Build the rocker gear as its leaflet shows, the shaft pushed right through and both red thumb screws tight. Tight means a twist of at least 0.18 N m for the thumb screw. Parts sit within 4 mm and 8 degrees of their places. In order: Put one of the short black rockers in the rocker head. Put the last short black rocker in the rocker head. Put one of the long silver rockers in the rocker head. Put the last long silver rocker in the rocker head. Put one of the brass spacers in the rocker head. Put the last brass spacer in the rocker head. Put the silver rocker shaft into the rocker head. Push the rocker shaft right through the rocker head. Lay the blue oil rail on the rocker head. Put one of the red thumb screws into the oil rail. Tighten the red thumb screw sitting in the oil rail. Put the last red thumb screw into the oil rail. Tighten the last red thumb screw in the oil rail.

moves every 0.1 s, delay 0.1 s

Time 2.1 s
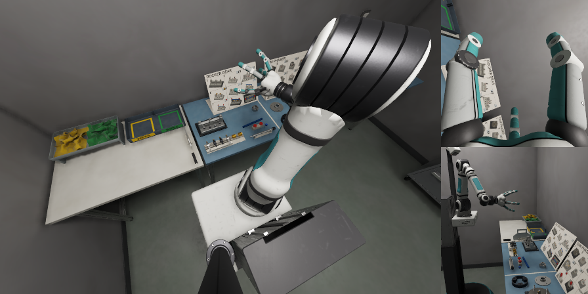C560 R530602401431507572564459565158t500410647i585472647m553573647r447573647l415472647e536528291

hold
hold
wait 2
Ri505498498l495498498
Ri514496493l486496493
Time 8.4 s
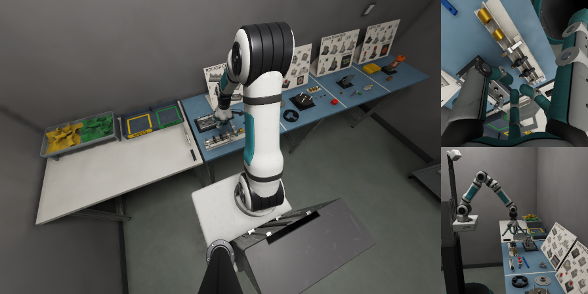C560 R502678391500600500408500461019t500483633i611464631m510514633r490514633l390464631e518540324

R501521499e499521501
R500519499e500520500
R500519499e500520499
R501519500e500521500
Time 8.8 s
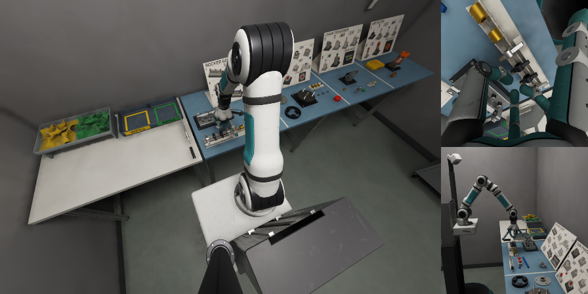C560 R502678391500600500408500461019t500483633i611464631m510514633r490514633l390464631e518540324

R501520500e500521500
R501517500e500520498
R501512499e501517496
R501505499e500509497
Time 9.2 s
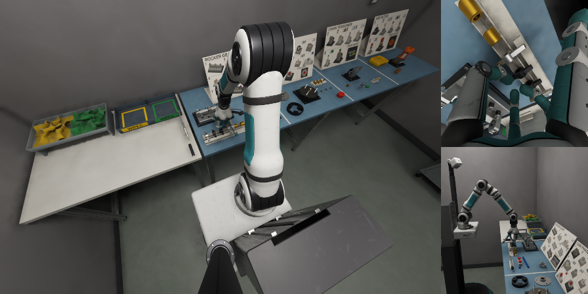C560 R502677391500600500408500461019t500483633i611464631m510514633r490514633l390464631e518539323

R501501499
hold
hold
hold
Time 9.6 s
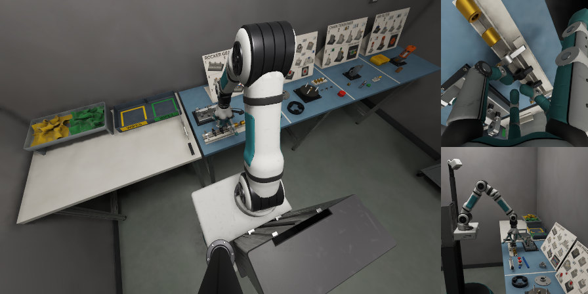C560 R502676391500600500408500461019t500483633i611464631m510514633r490514633l390464631e518540323

R500501497
R500503493
R500507488
R500510484
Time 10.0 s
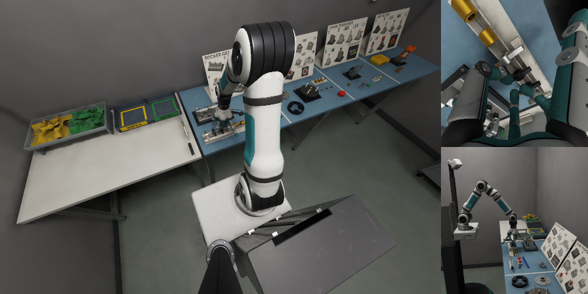C560 R501678389500600500408500461019t500483633i611464631m510514633r490514633l390464631e518540322

R499511482
R499512483
R500513489
R501514495
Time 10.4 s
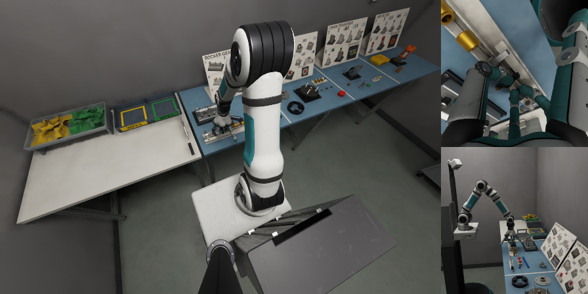C560 R501683383500600500408500461019t500483633i611464631m510514633r490514633l390464631e517540322

R501513498
R501511499
R501508499
R501505499
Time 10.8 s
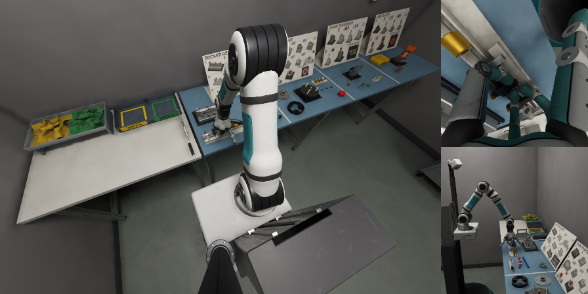C560 R501688382500600500408500461019t500483633i611464631m510514633r490514633l390464631e516542325

hold
hold
Rt500502500i502499498m499498500r501499500l498499498
Rt500505500m497496500r503496500
Rm497496500r503496500
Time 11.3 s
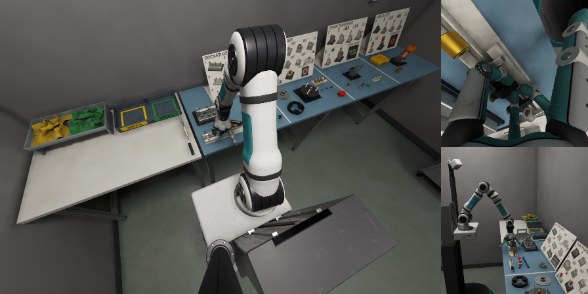C560 R501689382500600500408500461016t500484633i611464631m510513633r491513633l389464631e516543326

Rt500505500m497496500r503495500
Rt500500499m497495500r503495500
Rt500503497m498497497r502497497
Rt500511491i499500501m494492491r506491491l501500501
Rt500518485i496501503m491488486r509488486l504501503
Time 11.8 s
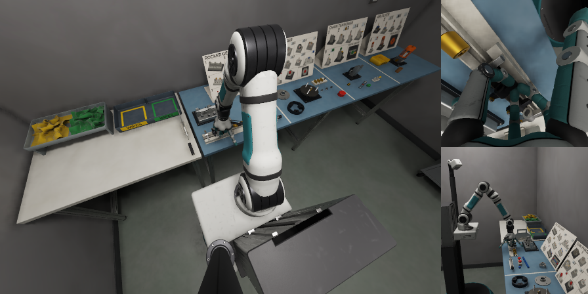C560 R501689382500600500408500461009t500486633i611464631m507509634r493509634l389464631e516543326

Rt500517485i493502505m490488487r509487486l507502505
Rt500516487i494502505m491488488r508487487l506502505
Ri494502505l506502505
Rt500516486i494502504m491487487l506502504
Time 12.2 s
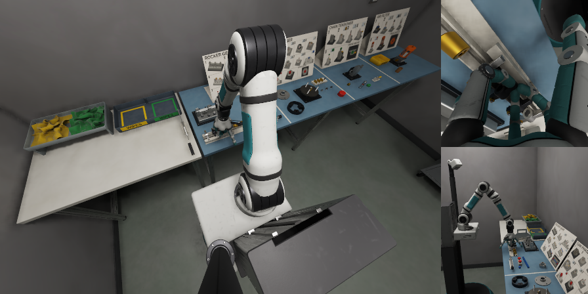C560 R501689382500600500408500461008t500488632i605466636m507509633r494510633l395466636e516543326

Ri494502504r508486486l505502504
hold
R500498500t500517485i495502503m490487486r508485485l504501502
R500495500m490486486l501500500
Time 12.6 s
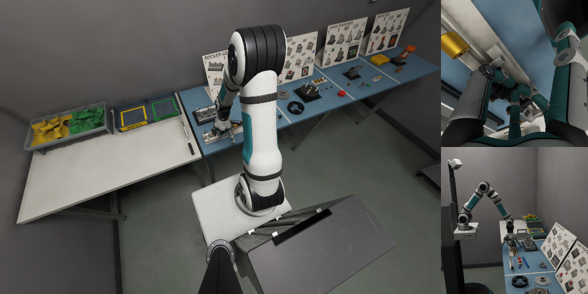C560 R501689382500600500408500461008t500488632i599468640m507509633r494510633l400468640e516543326

R500488501t500517484i496502502m490486485r509485484
R500480503i496501502l503501502
R500470509
R499463517501501500500i496501502l505502503
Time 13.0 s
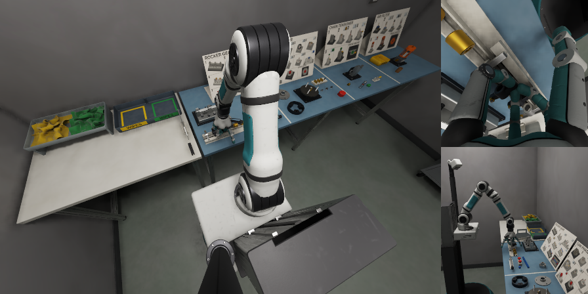C560 R501685382500600500408500461008t500488632i593470643m507510633r494510633l402468641e516541323

R498464524501501501500i497501501r508484484l502501501
R496470530500500502500
R495479537500499502500
R495487542501500502500l501500500
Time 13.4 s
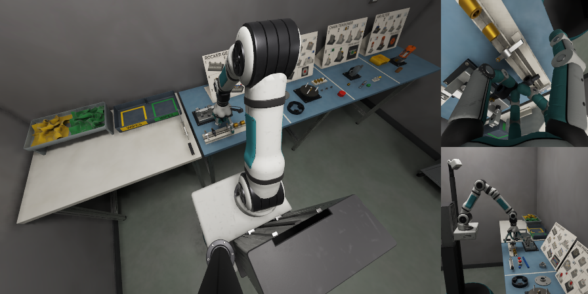C560 R499670393498600501408499461008t500488632i589471645m507509633r494510633l407470644e518538320

R495495544501500502500
R495500545501500502500l502501501
R495504543502500502500l503501501
R495505539502500503500
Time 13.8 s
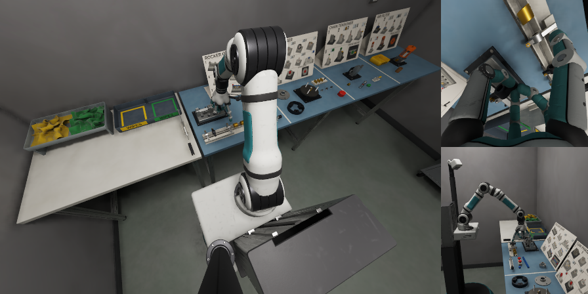C560 R497668411496600501408497461008t500488632i589471645m507509633r494510633l408470644e517545330

R497504528
R499503517
R500501507
hold
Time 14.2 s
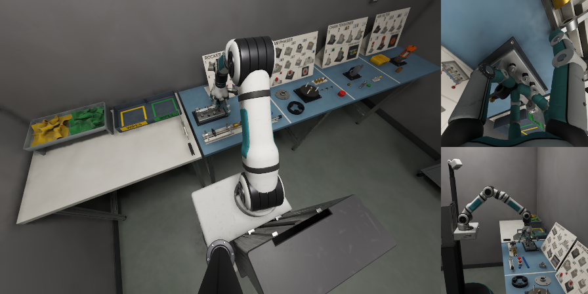C560 R495670424493600502408495461008t500488632i589471645m507509633r494510633l411471645e516553338

hold
hold
R500501500
R500503500
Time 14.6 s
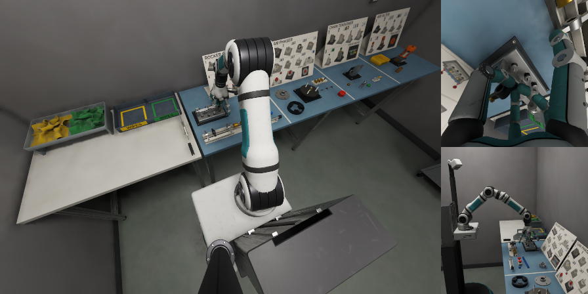C560 R495670425493600502408495461008t500488632i589471645m507509633r494510633l411471645e516553339

R501507499500500499500
R501511499500499498500
R501513499
R501513500
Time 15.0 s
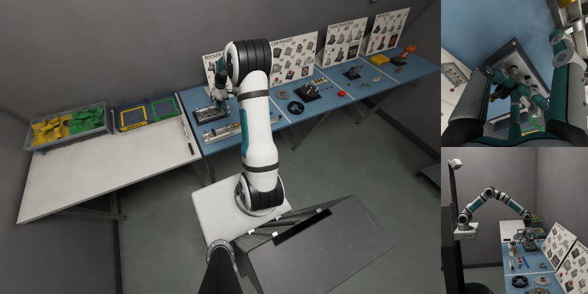C560 R495674425495600502408496461008t500488632i589471645m507509633r494510633l411471645e515555340

R502510500
R502508499t500517485r508483483
R502505499
R502502500
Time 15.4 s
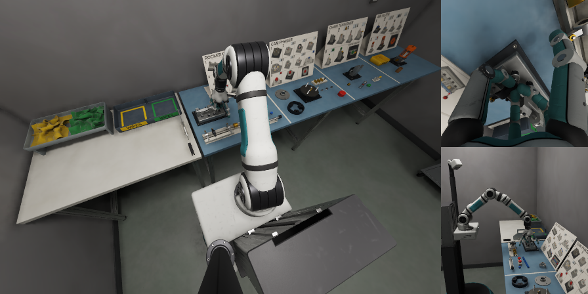C560 R495679425495600502408496460008t500488632i589471645m507509633r494510633l411471645e515557342

hold
hold
Rt500513489m492489489r506487488
Rt500505497m497496497r502495497
Rt500499500m500501500r500501500
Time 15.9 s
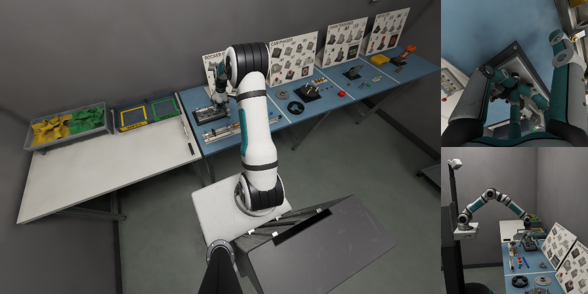C560 R495679425495600502408496460008t500488632i589471645m507509633r494510633l411471645e515557343

hold
R501500499t500499500m501501500r499501500
Rt500499500
Rt500497500m502502500r498502500
Rt500492499i508497496m504506499r496505499l492497496
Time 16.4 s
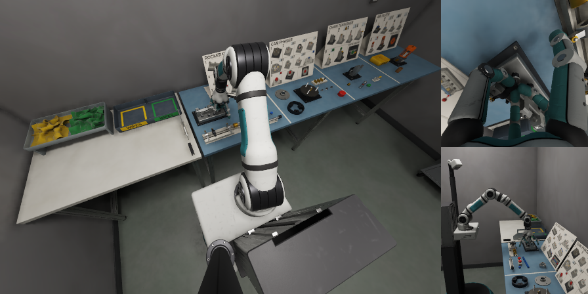C560 R496680425495600502408497460011t500486633i589471645m508511633r493511633l411471645e515557343

Rt500493500i515495491m505507500r495506500l485495491
Ri516495490m503505500r496504500l484495490
Ri514496490m501502500l486496490
Ri510497493l491497493
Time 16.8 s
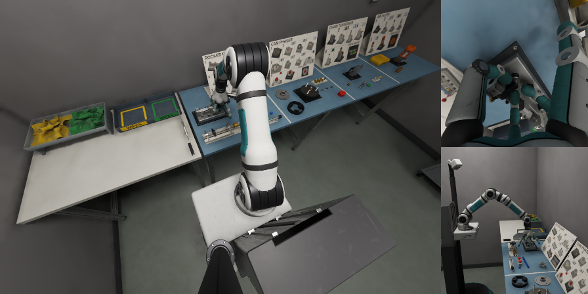C560 R496680425495600502408497460026t500479632i604466636m512517633r488517633l396466636e515557343

Ri506498495l493498495
Ri503499497
Rl498499498
Ri503499497
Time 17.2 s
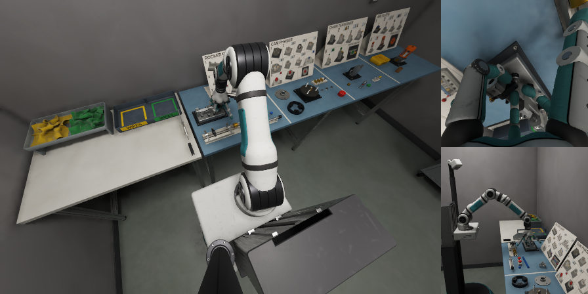C560 R496680425495600502408497460026t500479633i611464631m512517632r488517633l388464630e515557343

R501499499l498499498
R501499498
R501499497
R501499498l499500499
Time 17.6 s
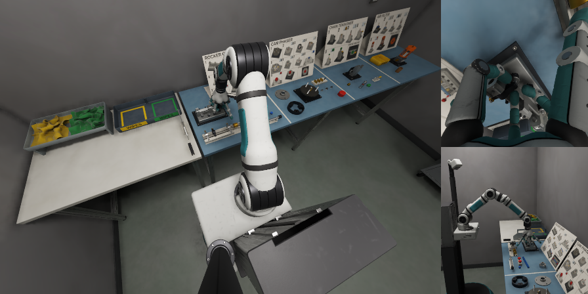C560 R496680425495600502408497460026t500479633i611464631m512517632r488517633l387463629e515557342

hold
hold
R501497498
R502493497t500502500i501499499m499499500r501498499
R503485494500501500500t500501500m500499500r501499499
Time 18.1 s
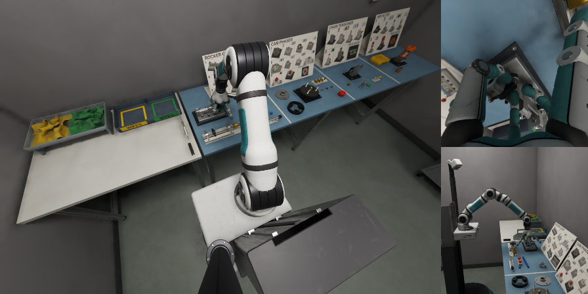C560 R496679425495600502408497460026t500479633i611464631m512517632r488517633l387463629e515557342

R503478491500503500500t500504497i500500499m498497498r503496497l502501502
R503474488500508500500t500501500i501500499m500499500r501499500l501500500
R503476485499514500500t500501500m500499500
R501484483499521500500t500505498i498501502m497496498r502497498l503501502
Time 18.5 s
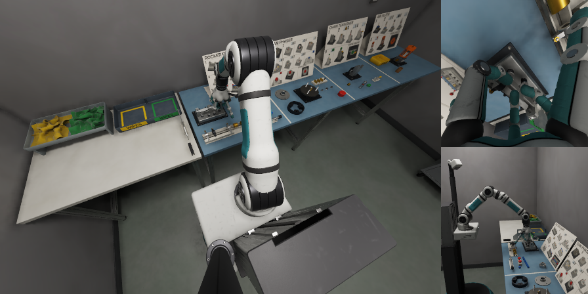C560 R497671421495600503406497466021t500482631i611464630m511515631r490514631l388464630e516551337

R499492484498527500500t500500501i501500500m500500501r500500501l499500499
R498498485498531501500t500501500i501500500m499500500r501499500
R497500485498532501500t500504498i497501502m497497498r503496498l500500501
R497500484498533500500t500500501i500500499m500500501r499500501l499500500
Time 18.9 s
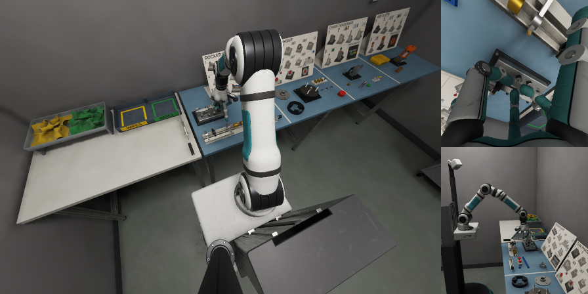C560 R496667415496600502400496503019t500483632i613464630m511514632r490514632l389464630e517546331

R497500485499533500500l499500500
R497501485499533500500t500497502i503499498
R498500485498533501500i501500500
R497500485498533501500i500499500r500501500
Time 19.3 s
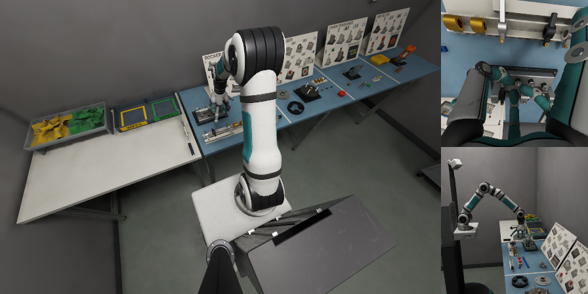C560 R495668408497600502414496550018t500483632i613464629m510514632r490513633l387464630e516544328

R497501484499533500500i499500500
R497501485499533500500
R498500485499533500500
R498500485499533500500i501500500
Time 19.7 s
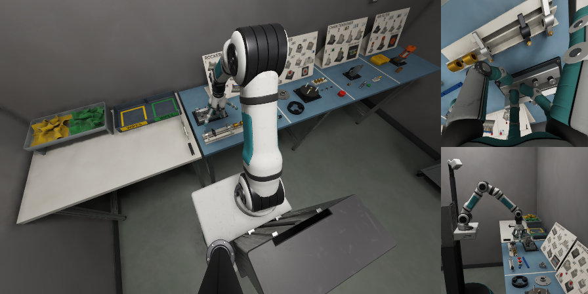C560 R493668402498600502448497585019t500483632i612463629m510514633r490514633l387464629e516541324

R497500485499533500500i500500501
R497501485499533501500i500500501
R498502484499533501500
R498503484499533500500
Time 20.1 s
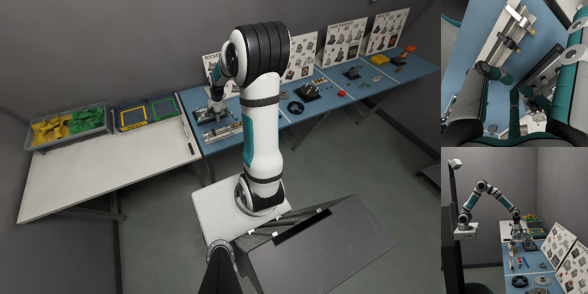C560 R492669396498600501495499600019t500483632i613463629m510514633r490514633l387464629e515540321

R498505484499533500500i501500499
R498508483499533500500
R498509483499533500500
R499509483500533500500
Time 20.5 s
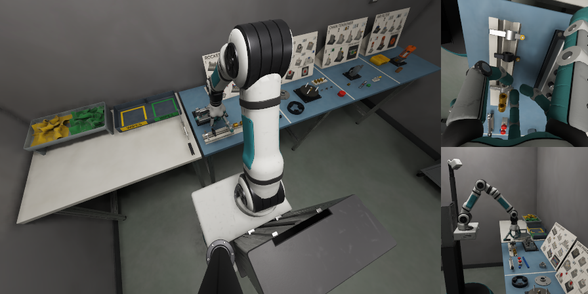C560 R491671389499600501543500590019t500483632i611464631m510514633r490514633l387464629e515538319

R499509483500533500500
R498510483500532500500
R498509484499529500500
R500506488499522500500
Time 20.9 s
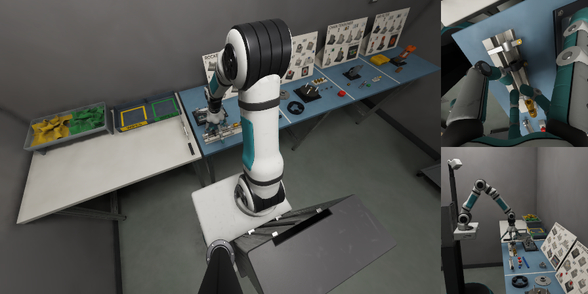C560 R489677381500600501584500554019t500483632i611464631m510514633r490514633l387464629e513538317

R501504492500514500500
hold
hold
R501499499500500500500
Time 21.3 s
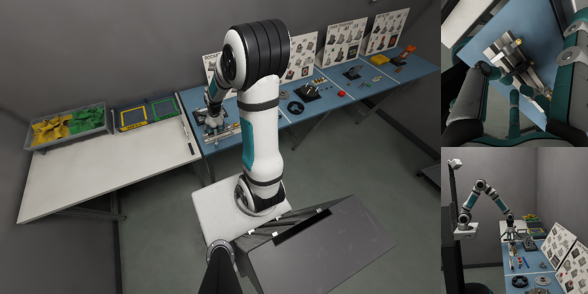C560 R489678378500600500592500539019t500483632i611464631m510514633r490514633l387464629e513538317

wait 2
R501502499
R501505498
R501510497
R501513497500500501500
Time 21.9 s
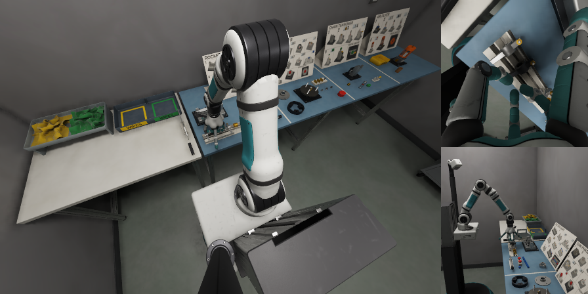C560 R489680378500600500592499539019t500483632i611464631m510514633r490514633l387464629e513538318

R501514498
R501514499
R501512499500500500500
R501510499
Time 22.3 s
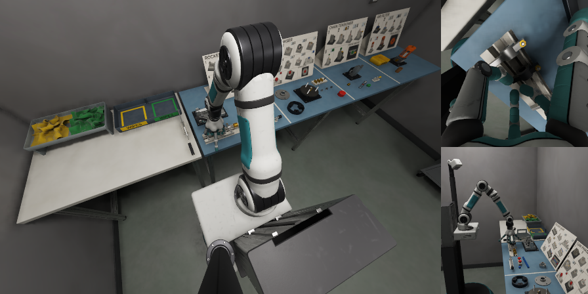C560 R489686377500600500592500539019t500483632i611464631m510514633r490514633l387464629e511540321

R501507500
R501504500
hold
Rt500499501
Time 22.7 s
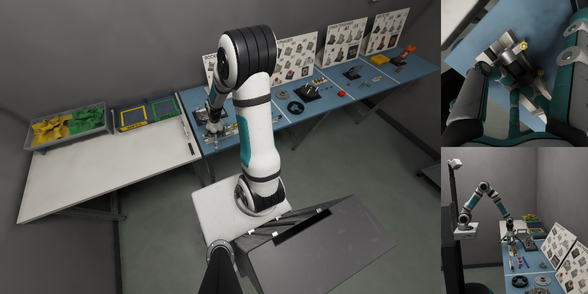C560 R489689377500600500592500539018t500483632i611464631m510514633r490514633l387464629e510542324

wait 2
Rt500503501m498497500r502497500
Rt500504500m497496500r503496500
Rt500505500m497496500r503496500
Rt500505500m497495500r503496500
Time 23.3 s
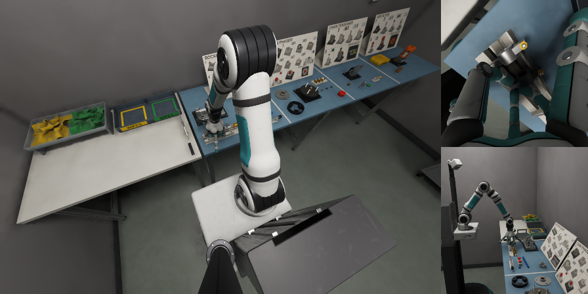C560 R489689377500600500592500539014t500485633i611464631m509513633r491512633l387464629e510542324

Rt500499500m497495500r503496500
Rt500499499m497495499r500500499
R501500499t500502498m500498498r501499498
Rt500511494i500500499m496494494r505494494l502500502
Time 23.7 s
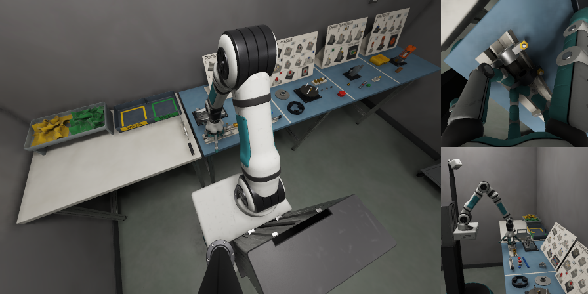C560 R489689377500600500592500539009t500485633i611464631m506509634r492509633l387464629e510542324

Rt500517488i497501502m492489488r509488489l505501504
Rt500520483i495502504m489484483r512484484l506502505
Rt500518485i495502504m490485485r511485485l506502505
Rt500514488i496501503m493487488r510487488l506502505
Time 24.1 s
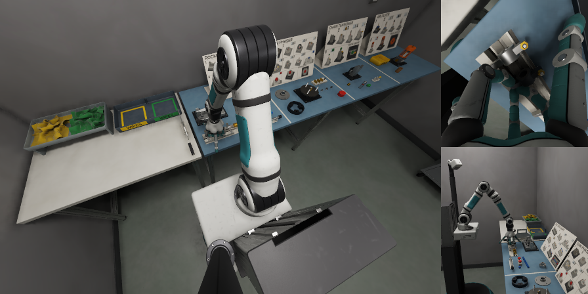C560 R489689377500600500592500539008t500488633i605466636m506510633r492510633l392465633e510542324

Rt500513489i498500501l506502505
Ri499500500l506502504
Rl506502504
R501498500l505502503
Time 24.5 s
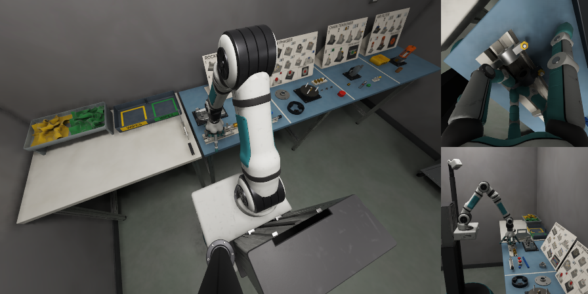C560 R489689377500600500592500539008t500488633i597468642m505510633r493510633l398467639e510542324

R501496500l506502504
R500488501
R499478503
R495468509
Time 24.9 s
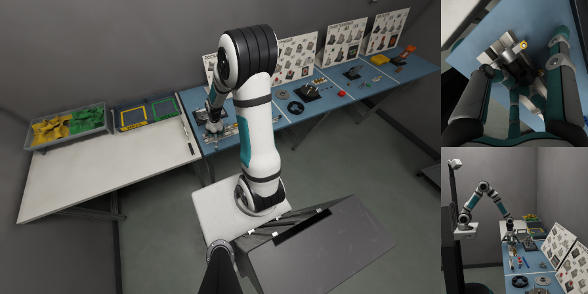C560 R489687377500600500592500539008t500488633i595469643m506510633r493510633l405469643e511541322

R491461516501500500500
R486461525t500515488m491486486r510486486
R482468532502500499500t500517486m490485484r511485484
R479480538502500499500t500518484m490483482r512484482l500500499
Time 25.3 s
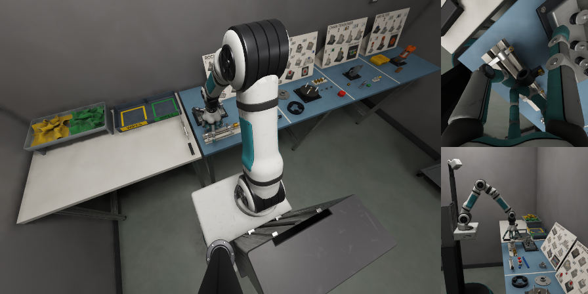C560 R484670386500600501592499539008t500488633i595469643m506510633r493510633l406470644e512538318

R476491542502500499500
R475499544503500499500l501500500
R475504543503500499500l504501502
R480506536503500499500
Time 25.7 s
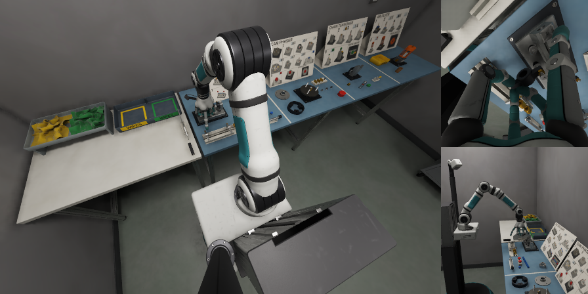C560 R475667402502600504592497539008t500488633i595469643m506510633r493510633l407470643e507544325

R486505525
R493502513
R498500504
hold
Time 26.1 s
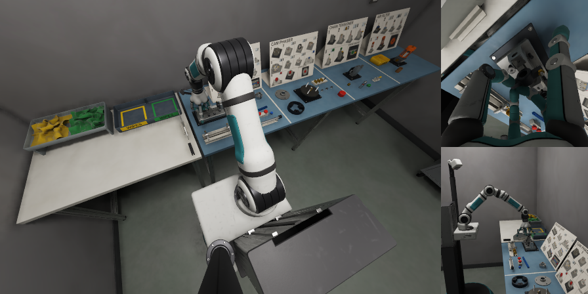C560 R468670414503600506592495539008t500488633i595469643m506510633r493510633l411471645e503552333

hold
hold
R501501500
R502503500499500500500
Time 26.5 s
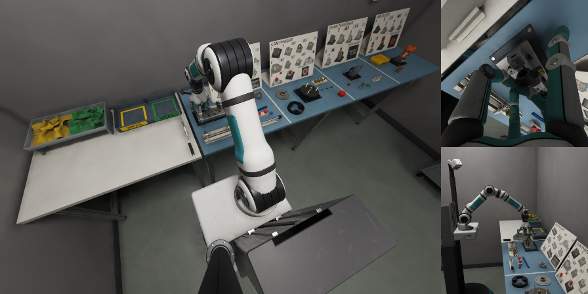C560 R468670414503600506592495539008t500488633i595469643m506510633r493510633l411471645e502552333

R502507500498500500500
R502511500498501500500
R501513499498501500500t500518485r513484481
R501512499
